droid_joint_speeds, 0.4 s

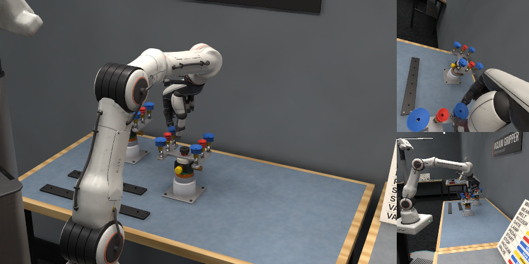R joints -22 17 85 13 75 -88, 565 335 193, -5 -2 -100, 21 98 -3, 10, tips 22 45 176, 22 88 177, 9 64 89, -14 61 79, -30 60 72. Torso joints 405. Camera -455 -955 917, 60 69 -41, 76 -65 1

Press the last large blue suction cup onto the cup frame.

[0.00, 0.00, 0.02, 0.02, -0.03, -0.01, 1.00, 0.001, 0.005, -0.001, 0.002, -0.005, 0.000, 0.000, 0.000, 0.000, 0.000, 0.000, 0.000, 0.000, 0.000, 0.000, 0.000]
